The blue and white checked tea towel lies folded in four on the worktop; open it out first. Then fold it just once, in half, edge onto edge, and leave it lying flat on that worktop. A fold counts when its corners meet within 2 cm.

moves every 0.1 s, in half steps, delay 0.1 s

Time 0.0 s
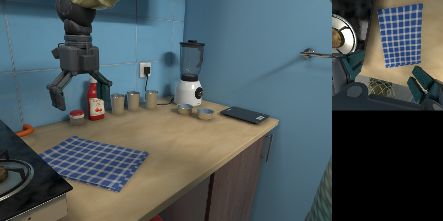C518 R449550396500600500567500574112e552439364

hold
R498504504500494500500e503502518
R498510508500486500500e505506546
R497520516500478500500e504512558
R495528522500470500500
R493532524500466500500
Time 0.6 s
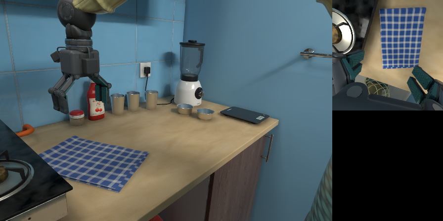C518 R448553399500600500557500582112e553441371

R493532522500466500500
R493532524500464500500
R493532524500464500500
R493532524500466502500
R493532524500466502500
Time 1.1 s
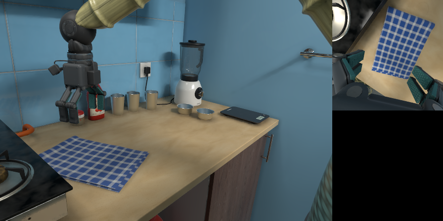C518 R446562405501600500527500596112e550447384

R495530524500464500500
R493530524500464500500
R493532524500466500500
R495532524500466500500
R495532522500466502500
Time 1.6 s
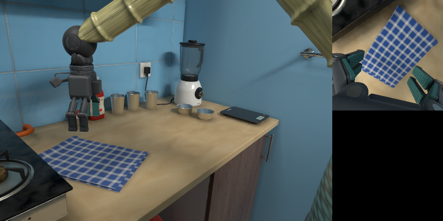C518 R444571413501600500491500600112e548455398

R493532522500466502500
R493530524500464500500
R493532524502464500500
R495532522502466500500
R495532520500466500500
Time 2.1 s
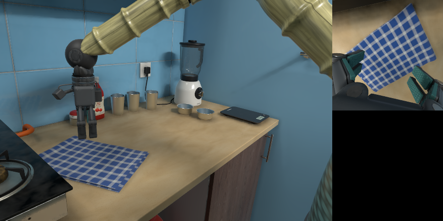C518 R443580419500600500461500592112e547461406

R495546518500472500500
R497568516500482502500e483542531
R498572508500492502500e481540525
R498560504
R500536500500500500500
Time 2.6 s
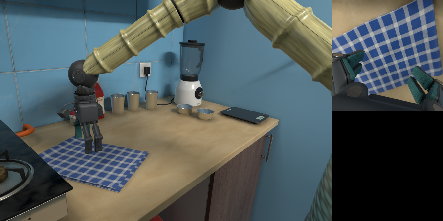C518 R442596423500600500445500583112e542473414

hold
hold
hold
hold
hold
R500502500
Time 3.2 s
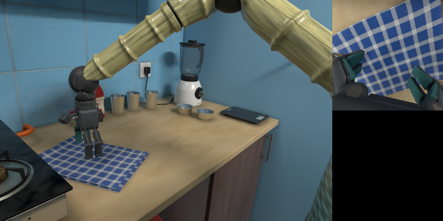C518 R442598422500600500445500583112e542474414

R500506500
R500508500
R500508498
R500510498
R500510500
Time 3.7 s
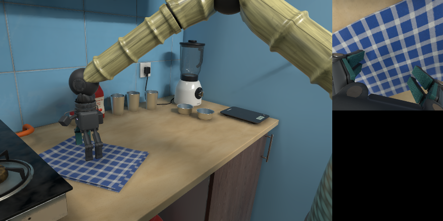C518 R442600422500600500445500584112e541475414

R498510500
R498510498
R500510498
R500510500
R500510500
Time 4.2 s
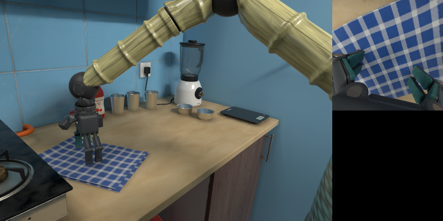C518 R441602422500600500445500584112e540476414

R500510498
R500510498
R500510500
R500510500
R500510500
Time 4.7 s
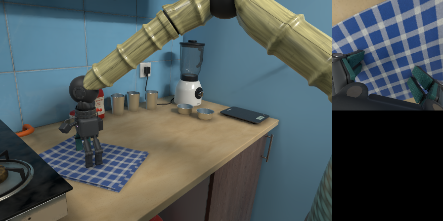C518 R441605422500600500445500583112e539477415

R500500500500500500497
R500500500500500500496
hold
hold
hold
hold
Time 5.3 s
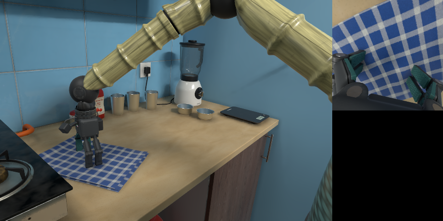C518 R441605422500600500445500584109e539477414

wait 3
R500504500500504500500
R500504502500512500500
R498504506500520500500
R498504510500528500500
R498504510500532500500
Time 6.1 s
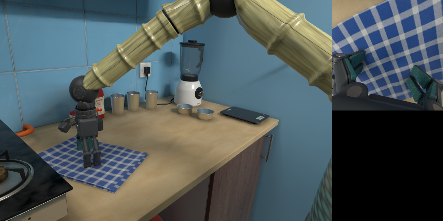C518 R441605423500600500454500589108e538477413

R498504510500532500500
R498504510500532500500
R496504510500532500500
R496504508500532500500
R498504510500532500500
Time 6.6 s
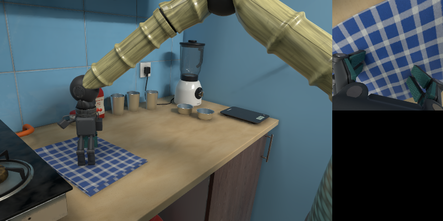C518 R440605426500600500482500598108e536476410

R498504510500532500500
R498504510500532500500
R498504510500532498500
R498504510500532500500
R498504510500532500500
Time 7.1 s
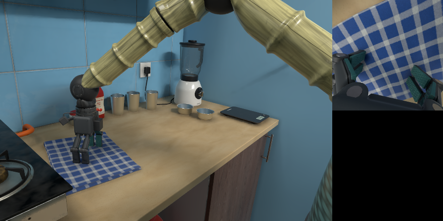C518 R440605429500600500514500599109e534475405

R498502510500532500500
R496504510500532500500
R496504510500532500500
R498504510500532500500
R498504510500532500500
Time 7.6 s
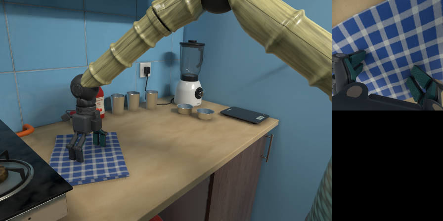C518 R439605431500600500542500591108e531475402

R498504508500532500500
R498504510500532500500
R498504510500532500500
R496504510500532500500
R496504510500532500500
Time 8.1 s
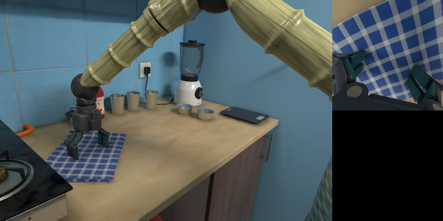C518 R439605433500600500564500577108e529476399

R498504510500532500500
R498504510500532500500
R498504510500532500500
R498504508500532500500
R498504510500532500500
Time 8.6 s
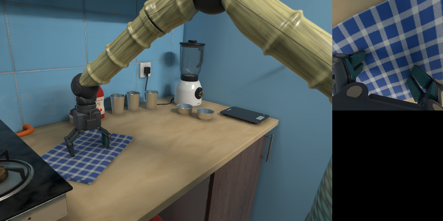C518 R438605436500600501583500555108e527476395

R498504510500532500500
R498504510500532500500
R498504508500532500500
R498504508500532500500
R498504508500526500500
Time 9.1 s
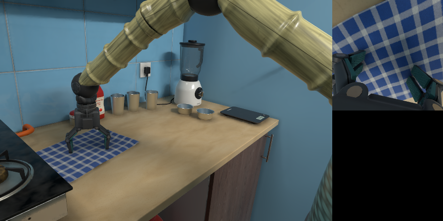C518 R437605439500600501596500526108e524478391

R498504506500520500500
R498504504500512500500
hold
hold
R498478498500500500497e515488516
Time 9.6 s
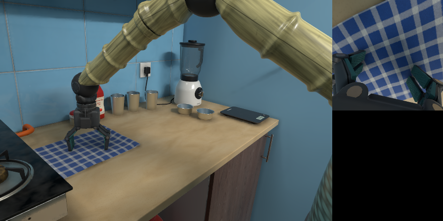C518 R437605440500600501598500517108e523478391

R494454494500500500490e525476517
R488438486500494500488e520474499
R477440473500486500485
R463460461500476500500
R457484459500468500486
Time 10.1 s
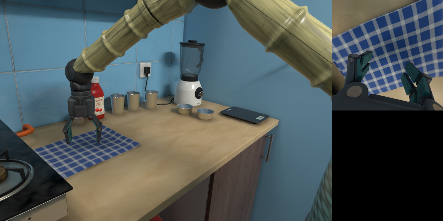C518 R432592434500600501596500527083e526474390

R457500457498464500500
R453500456498464500487
R452500454500464500500
R452502452500464502488e484524503
R454500453500464502500e486524506
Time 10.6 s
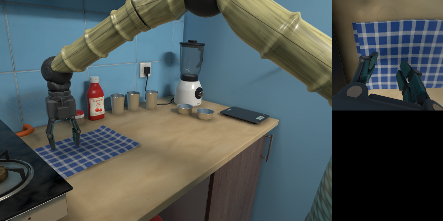C518 R420592423500600500583500555055e522479389

R457500457498466500494e482530503
R465500463498472500500e486528506
R475500475500480500500e495520516
R488500490e501512516
R496500498500498502500e502502508
